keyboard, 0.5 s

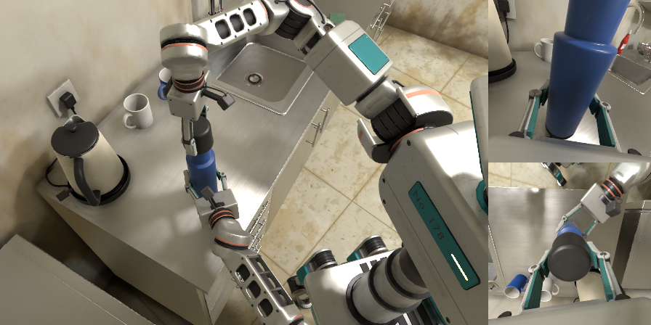R -97 711 537, 1 100 0, -27 0 -96, 71. L -99 894 546, -34 27 90, 93 -1 36, 71. Camera 990, 2 84 55, 100 -2 0

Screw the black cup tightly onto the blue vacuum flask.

R> f7 x10 L> x10
